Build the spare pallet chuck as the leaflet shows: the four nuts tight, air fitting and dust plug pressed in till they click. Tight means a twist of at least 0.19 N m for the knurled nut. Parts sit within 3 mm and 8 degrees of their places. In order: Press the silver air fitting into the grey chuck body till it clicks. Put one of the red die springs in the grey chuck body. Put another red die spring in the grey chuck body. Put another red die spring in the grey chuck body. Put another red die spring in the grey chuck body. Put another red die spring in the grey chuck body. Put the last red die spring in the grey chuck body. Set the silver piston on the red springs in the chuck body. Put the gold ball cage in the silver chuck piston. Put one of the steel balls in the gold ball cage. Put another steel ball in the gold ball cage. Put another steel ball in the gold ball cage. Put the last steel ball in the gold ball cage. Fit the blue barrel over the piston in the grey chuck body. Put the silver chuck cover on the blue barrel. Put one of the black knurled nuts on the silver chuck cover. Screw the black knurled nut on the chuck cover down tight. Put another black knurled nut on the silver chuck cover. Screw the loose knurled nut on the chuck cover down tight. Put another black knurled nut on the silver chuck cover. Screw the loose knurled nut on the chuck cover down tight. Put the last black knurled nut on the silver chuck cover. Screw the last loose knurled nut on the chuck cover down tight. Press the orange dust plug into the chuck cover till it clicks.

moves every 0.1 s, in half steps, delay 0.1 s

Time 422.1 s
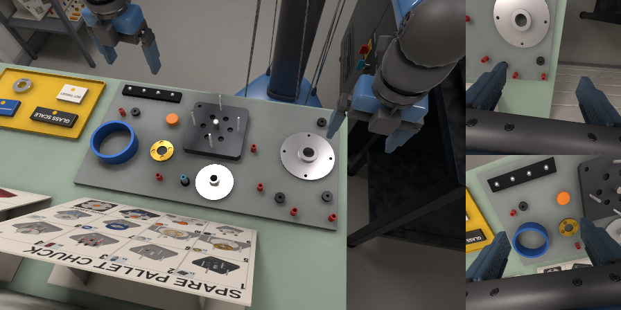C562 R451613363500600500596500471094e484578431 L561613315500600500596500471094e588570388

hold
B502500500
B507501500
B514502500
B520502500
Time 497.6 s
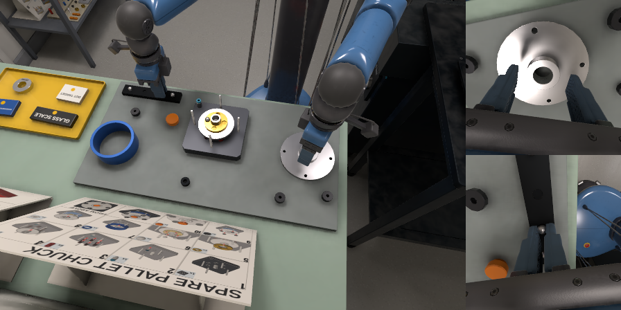C562 R453658380500600500512500599010e497599447 L550653331500600500447500415065e591596399

R527468485500474500500
R551466472500454500500
R572466459500434500500
R583464453500424500500
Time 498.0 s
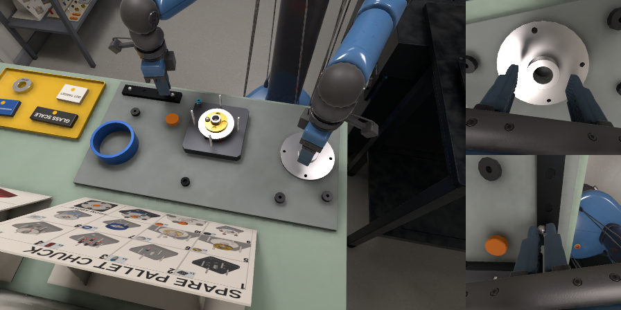C562 R457652377500600500497500600010e497599447 L550653331500600500447500415065e591596399

R588466451501422498500
R589470450501420498500
R586476450501420498500
R578488457501428498500
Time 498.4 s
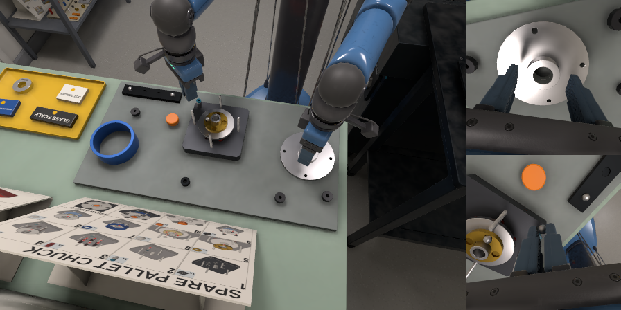C562 R478644366499600500436499577010e498598442 L550653331500600500447500415065e591596399

R566498462498440499500
R547500471498458499500
R528500484499474497500
R513500494499488497500
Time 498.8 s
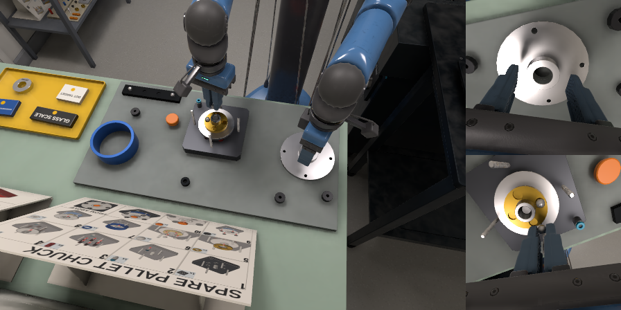C562 R493643357499600500409499541010e499598436 L550653330500600500447500415065e591596399

R503500499500496500500
hold
hold
R501512498
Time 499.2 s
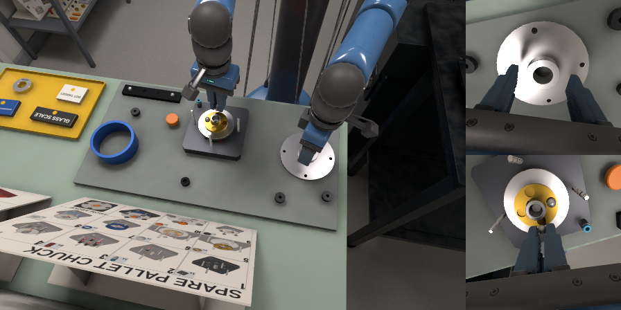C562 R494643357500600500406500535010e499598435 L550653331500600500447500415065e591596399

R501524498
R501522498
R500514500500500500510
R500506500500500500508
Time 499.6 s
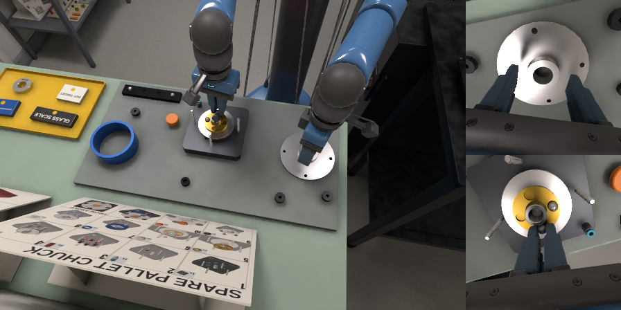C562 R495647356500600500406500535010e499598435 L550653330500600500447500415065e591596399

R500502500
hold
hold
hold
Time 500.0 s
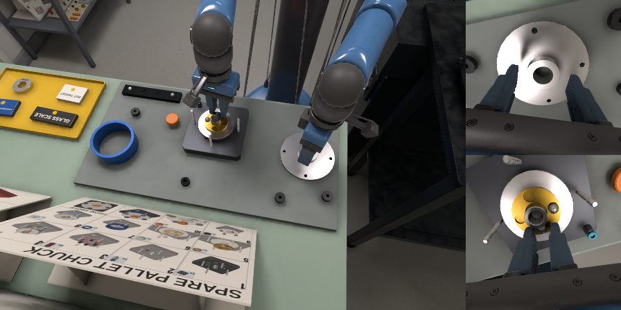C562 R494648356500600500406500535020e499598435 L550653331500600500447500415065e591596399

hold
hold
R496480502500504500507
R492460507500510500500
R476462518500530500500
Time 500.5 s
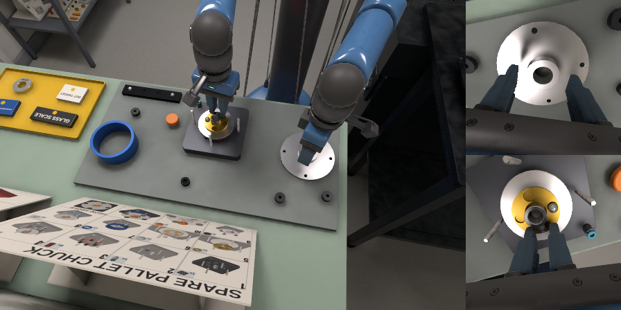C562 R494647356500600500407500536018e499598435 L550653330500600500447500415065e591596399

R456478532500554500500
R438498543500572500500
R427518550500584500500
R423534553500590500500
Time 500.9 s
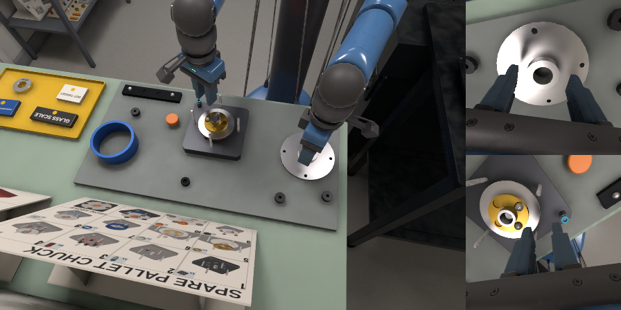C562 R485641363500600500427500568025e498598440 L550653330500600500447500415065e591596399

R426542552500590500500
R434544547502582501500
R442538540501568503500
R459526527501548503500
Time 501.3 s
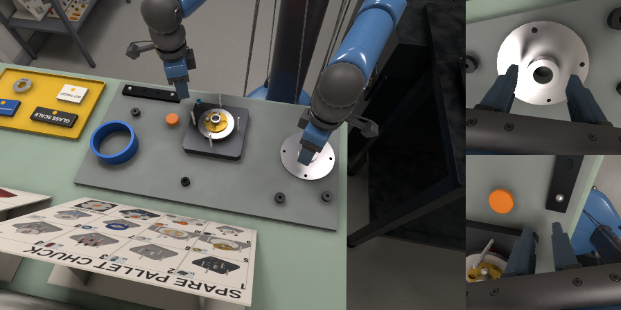C562 R469650374501600500486500599025e498599448 L550653331500600500447500415065e591596399

R476516518502530501500
hold
R498502503499502502500
hold
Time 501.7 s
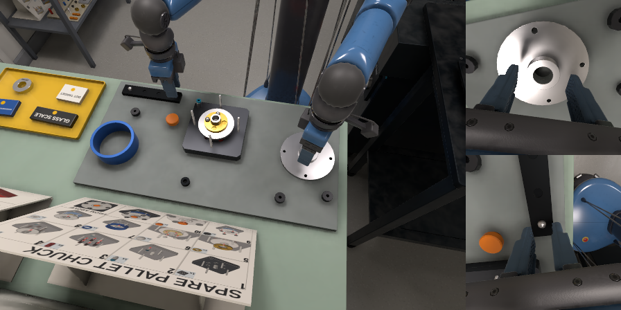C562 R462654378501600500512500599025e499599449 L550653331500600500447500415065e591596399

R500500500500500500500
hold
R501508498
R501516498
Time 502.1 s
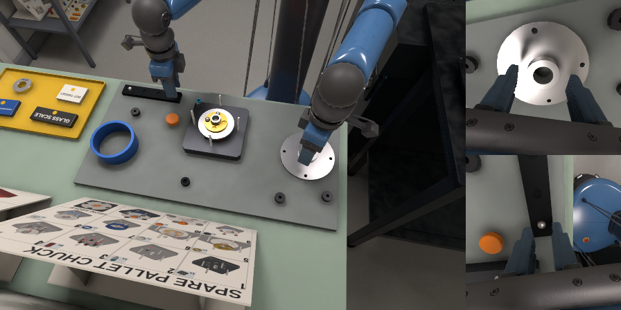C562 R462654378500600500512500599025e499599449 L550653331500600500447500415065e591596399

R502520497
R503518499
R502510501
hold
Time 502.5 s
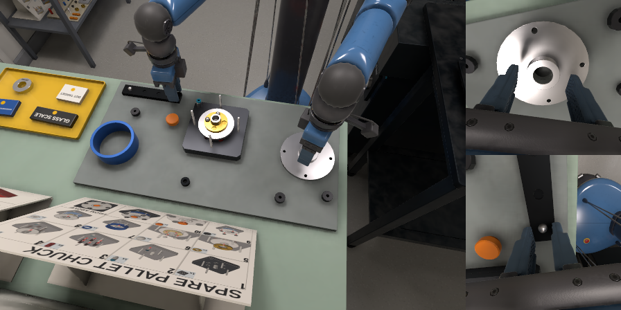C562 R463658378500600500512500599025e499599449 L550653330500600500447500415065e591596399

R500500500
R500500500500500500475
hold
hold
hold
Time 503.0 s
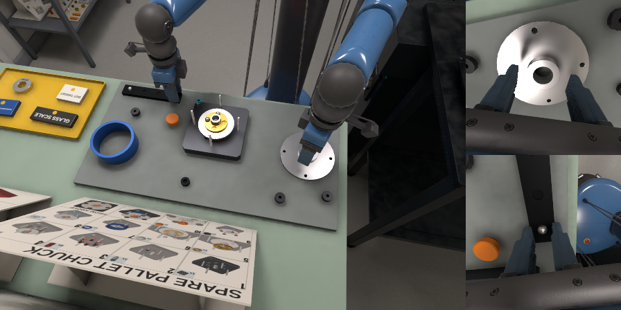C562 R463658378500600500512500599025e499599449 L550653331500600500447500415065e591596399

hold
hold
hold
hold
R500492500
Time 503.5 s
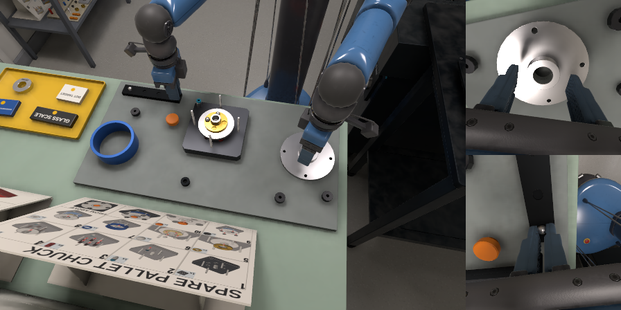C562 R463658378500600500512500599010e499599449 L550653331500600500447500415065e591596399

R503480499
R512468491
R524458479500502500500
R545452461
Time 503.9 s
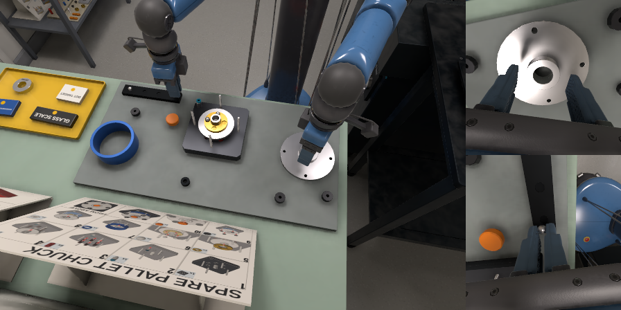C562 R465653376500600500512500599010e499599449 L550653331500600500447500415065e591596399

R564454449500502500500
R573458441501504498500
R578464437501504498500
R579476435500504500500
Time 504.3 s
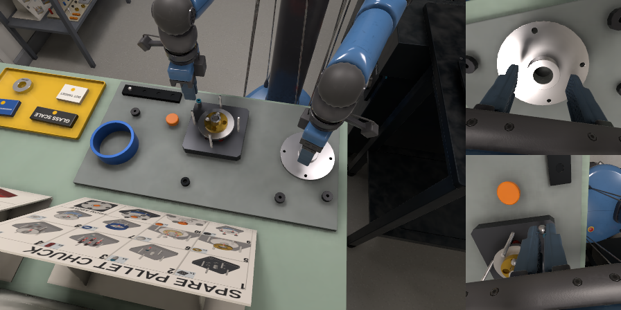C562 R479643365500600500515500599010e498599443 L550653331500600500447500415065e591596399

R575490437498504499500
R569498445499504497500
R559504453499504497500
R541508466
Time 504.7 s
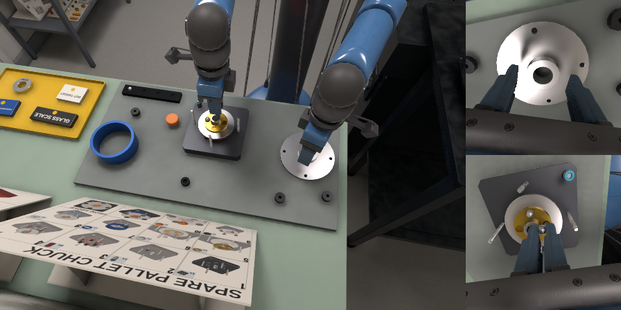C562 R495641352500600500518500598010e499597431 L550653330500600500447500415065e591596399

R525510477
R512508491500500500500
hold
hold
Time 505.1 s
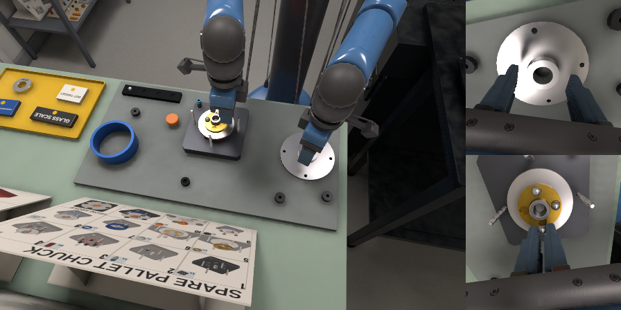C562 R500643348500600500518500598010e500596427 L550653330500600500447500415065e591596399

hold
hold
R500512500
R500522500
R500520500
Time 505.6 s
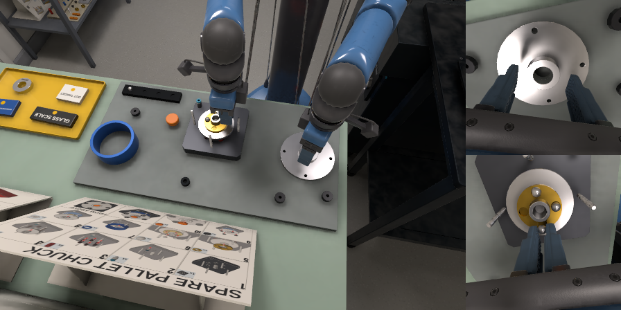C562 R500644348500600500518500598010e500596427 L550653331500600500447500415065e591596399

R500514500500500500510
R500508500500500500508
hold
hold
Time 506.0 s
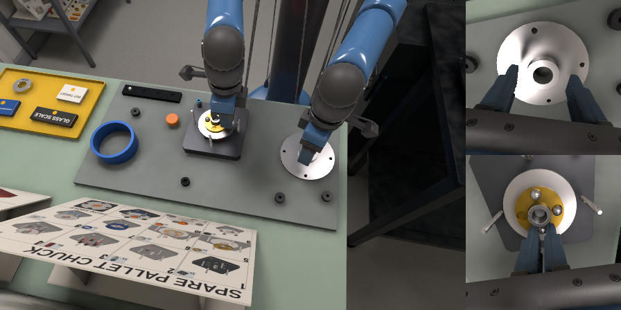C562 R500648348500600500518500598010e500596427 L550653331500600500447500415065e591596399

hold
hold
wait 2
R496478502500504500500
R487456506500508500507
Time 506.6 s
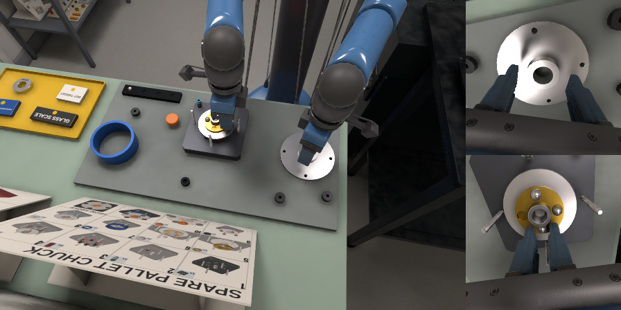C562 R500647348500600500519500598018e500596427 L550653330500600500447500415065e591596399

R464452518500522500500
R437462533500538500500
R412478544500554500500
R397494551500564500500
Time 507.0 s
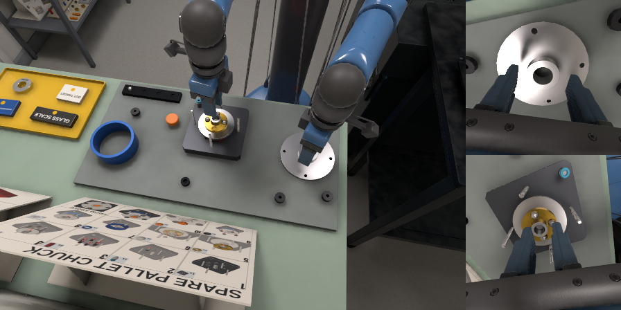C562 R489638353500600500540500592025e498596430 L550653330500600500447500415065e591596399

R390504554500566500500
R390508554502566501500
R391520553502566501500
R391532553502568501500
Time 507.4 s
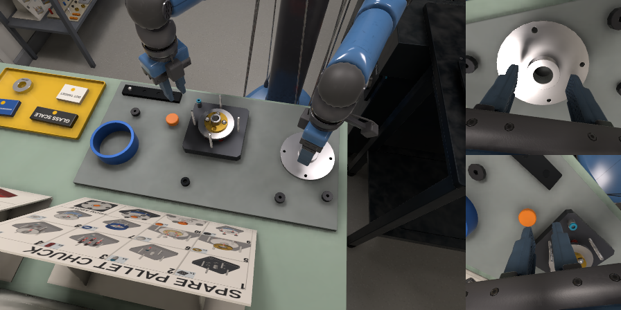C562 R465639365501600500580500560025e495598436 L550653331500600500447500415065e591596399

R390542554501568503500
R393548554501566503500
R403546548502560501500
R416538542499552502500
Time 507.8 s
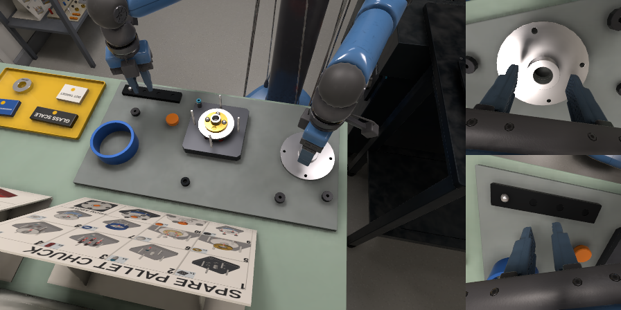C562 R441648377501600500599499513025e491598439 L550653331500600500447500415065e591596399

R440526528499536502500
R465518517502522501500
R484508507501510503500
hold
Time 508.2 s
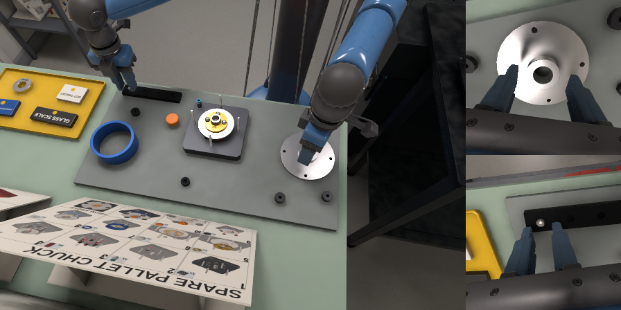C562 R430654382501600500599499488025e486597438 L550653331500600500447500415065e591596399

hold
hold
R498508499
R498518499
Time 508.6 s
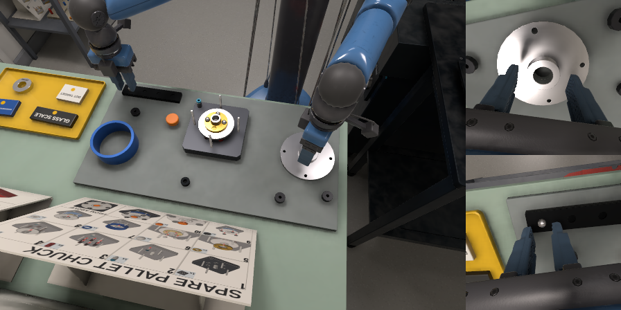C562 R430654382500600500599500488025e487597438 L550653331500600500447500415065e591596399

R500520500
R502518501
R502512501
hold
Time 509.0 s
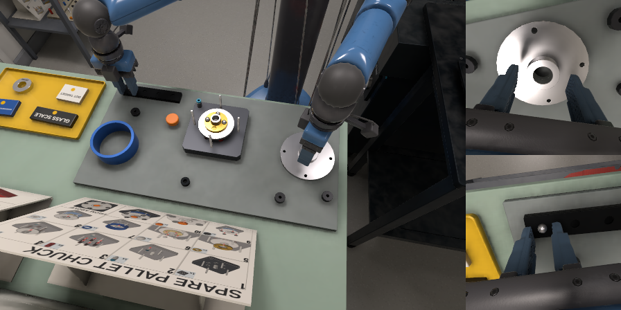C562 R430658382500600500599500488025e487597438 L550653330500600500447500415065e591596399

hold
R500498500500500500475
hold
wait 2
R500500500
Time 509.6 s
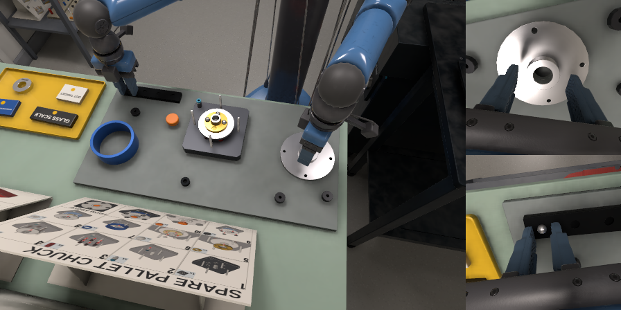C562 R430658382500600500599500488016e487597438 L550653331500600500447500415065e591596399

hold
hold
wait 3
R500490500
R503478499
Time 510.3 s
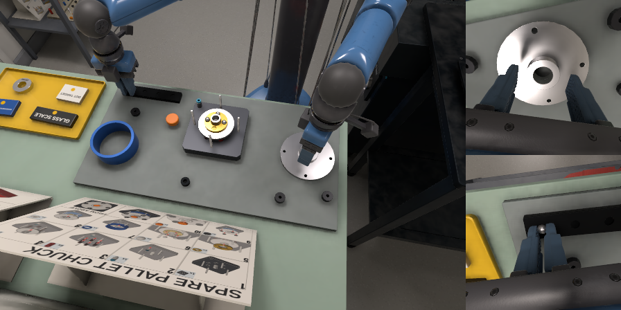C562 R430658382500600500599500488010e487597438 L550653331500600500447500415065e591596399

R515464490
R533450480
R561444462500502500500
R586446443501504498500
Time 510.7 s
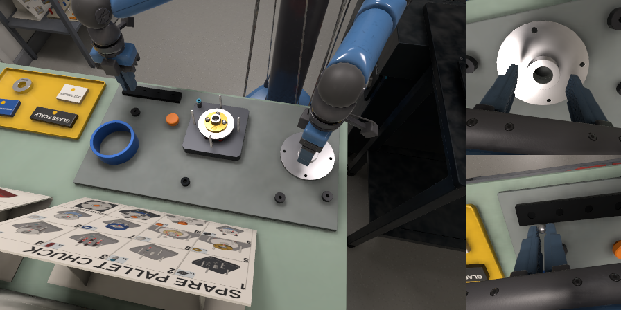C562 R435649379499600500599501488010e488597438 L550653331500600500447500415065e591596399

R600450435501504498500
R603456433
R604468431499502497500
R604482431499504497500
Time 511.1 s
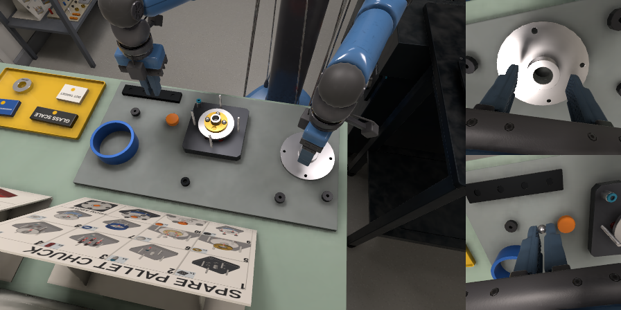C562 R457638364499600500599501485010e491597435 L550653330500600500447500415065e591596399

R604492431
R603500433498504499500
R595508439
R581516447501502498500
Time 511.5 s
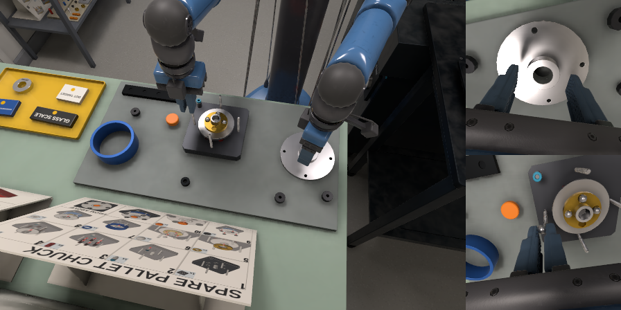C562 R477637351499600500598501483010e495595427 L550653331500600500447500415065e591596399

R557526461
R534532478498502499500
R515520490
R504506498
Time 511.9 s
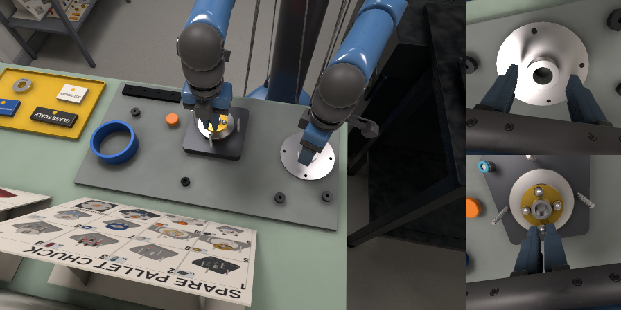C562 R491643342500600500598500481010e498594421 L550653330500600500447500415065e591596399

hold
hold
R500512500
R500524500
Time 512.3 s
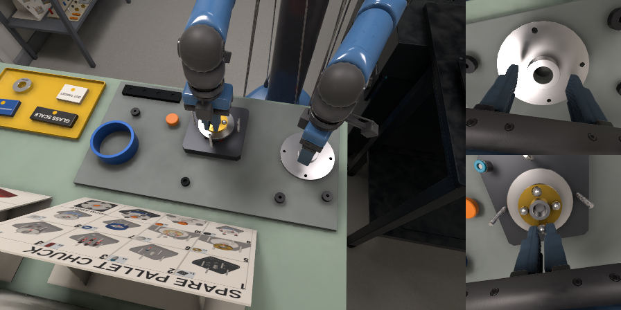C562 R491643342500600500598500481010e498594421 L550653331500600500447500415065e591596399

R500522500
R500514500500500500510
R500508500500500500508
hold
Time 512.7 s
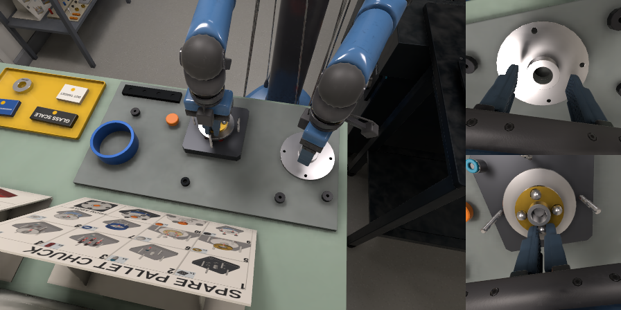C562 R491648342500600500598500481010e498594421 L550653330500600500447500415065e591596399

hold
hold
hold
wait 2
R502476501
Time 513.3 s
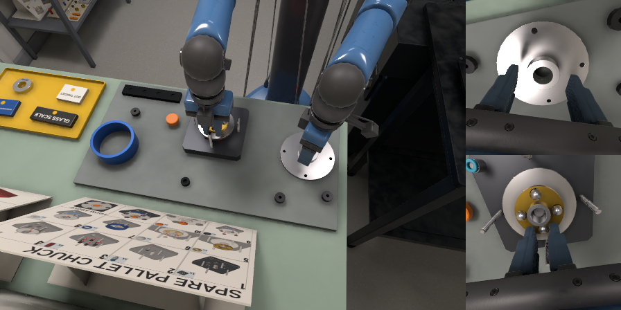C562 R491648342500600500598500481018e498594421 L550653330500600500447500415065e591596399

R497454501500500500507
R482448499500498500500
R460454498500496500500
R426474496500492500500
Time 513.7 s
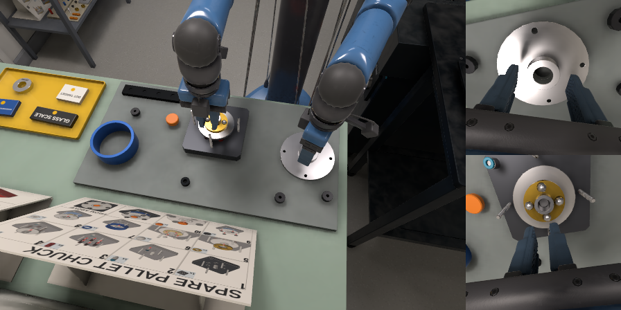C562 R488638342500600500598500482025e497593420 L550653331500600500447500415065e591596399

R395496495500490500500
R377512496500490500500
R373522496500488500500
R371524495502488501500
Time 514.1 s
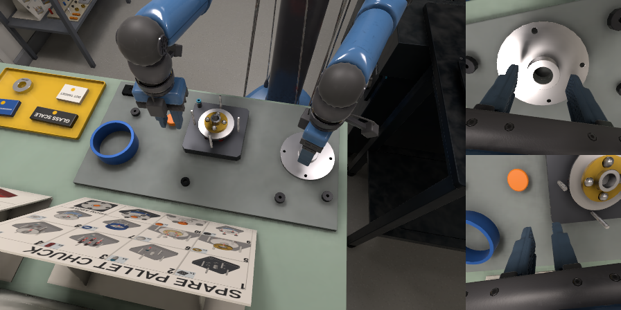C562 R468638341500600500599499488025e490591417 L550653331500600500447500415065e591596399

R371526495501488503500
R372526493499488502500
R374526494499488502500
R385524496499490502500
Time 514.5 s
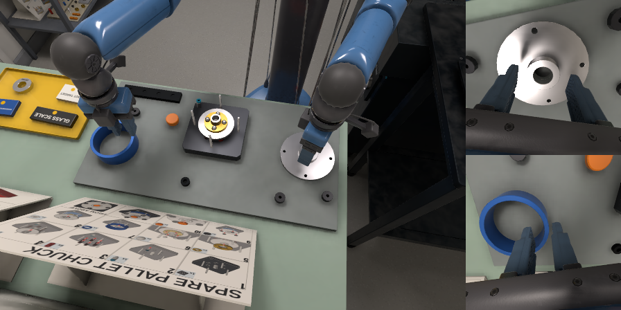C562 R436644339501600500600499499025e477585410 L550653331500600500447500415065e591596399

R401520496499492502500
R430512497499494502500
R460506498499496502500
R484504500
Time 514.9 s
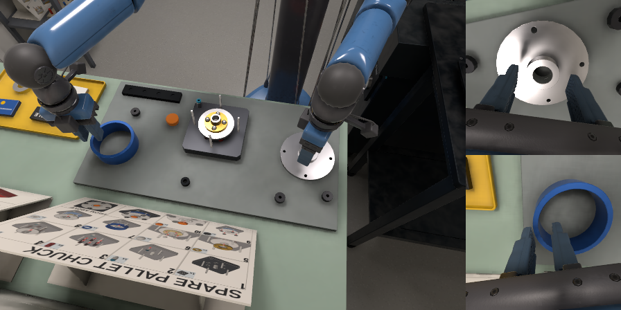C562 R417648339501600500600499505025e464575402 L550653330500600500447500415065e591596399

hold
hold
R501498498
R500502500
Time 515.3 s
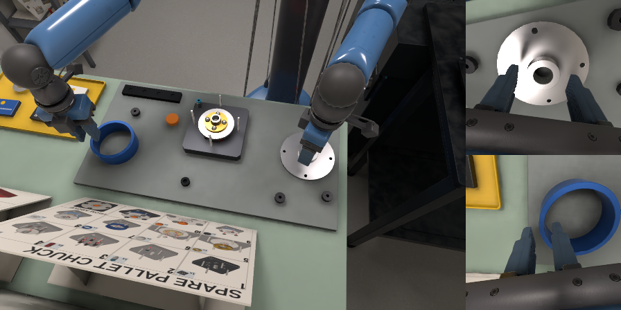C562 R416649339500600500600500505025e463574402 L550653331500600500447500415065e591596399

R498512499
R500522500
R501526498
R501524498
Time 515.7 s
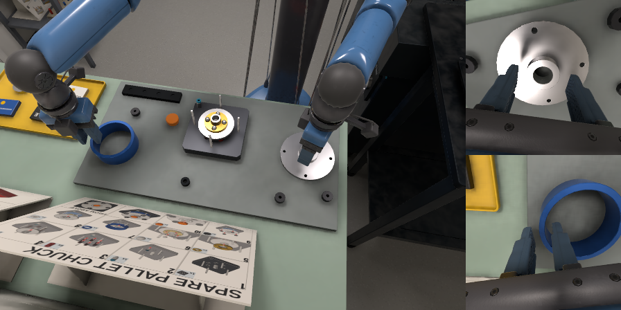C562 R416652339500600500600500505025e462573401 L550653331500600500447500415065e591596399

R498514499
R500504500
hold
R502498501500500500475
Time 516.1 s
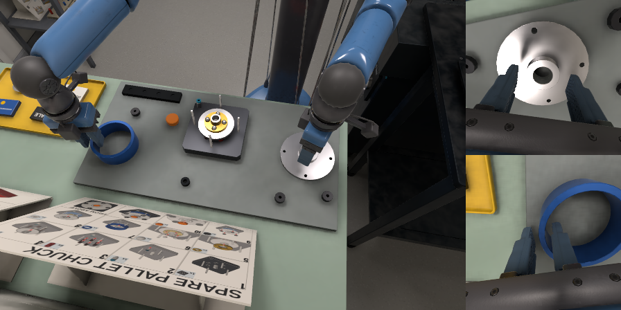C562 R416655338500600500600500505025e461571399 L550653330500600500447500415065e591596399

hold
R500500500
hold
hold
hold
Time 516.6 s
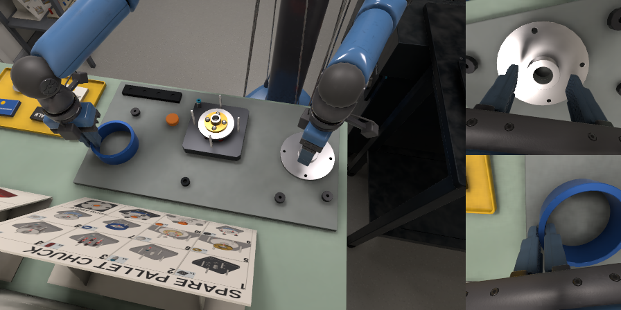C562 R416655338500600500600500505009e461571399 L550653331500600500447500415065e591596399

hold
hold
R511490502500498500500
R526480503500496500500
R550466506500494500500
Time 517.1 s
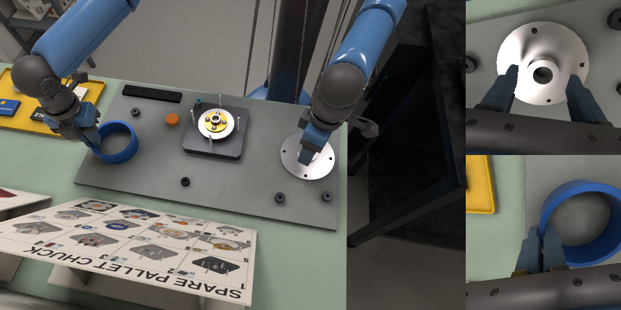C562 R417654338500600500600500506009e462573400 L550653330500600500447500415065e591596399

R567450508500492500500
R577446510500492500500
R580446509501492498500
R581448508501490498500
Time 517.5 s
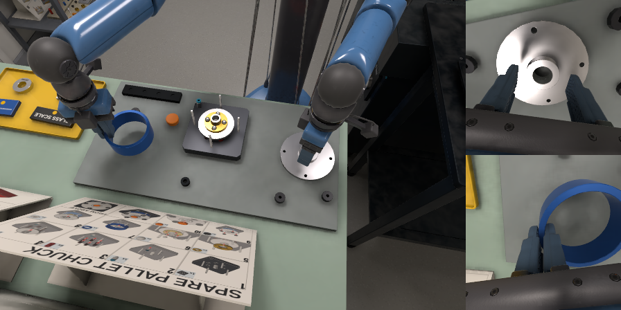C562 R430645340499600500599501511009e473583408 L550653330500600500447500415065e591596399

R581448508501490498500
R581452508501492498500
R581456508501492498500
R581466508501490498500
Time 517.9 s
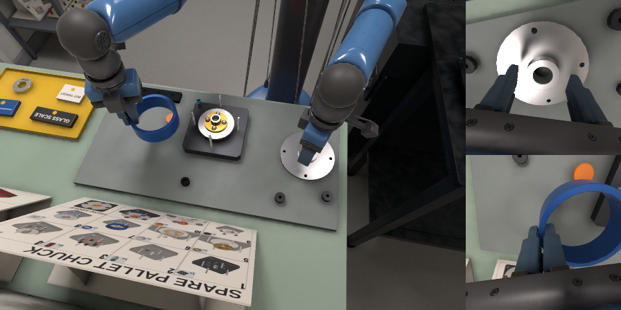C562 R446635342499600500598501518009e482588413 L550653330500600500447500415065e591596399

R583480509501490498500
R583494509501490498500
R578506508501492498500
R569512508499492497500
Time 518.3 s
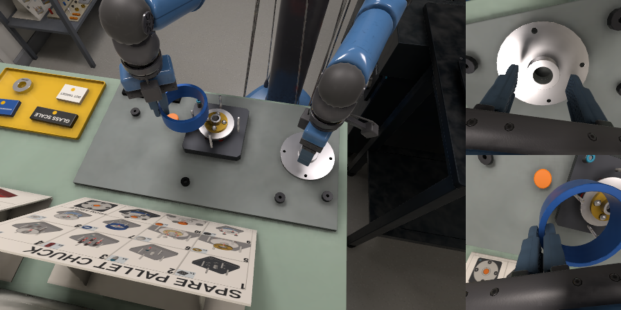C562 R466629344499600500597501526009e489592417 L550653330500600500447500415065e591596399

R561512505498492499500
R544510504
R526506503501498498500
hold
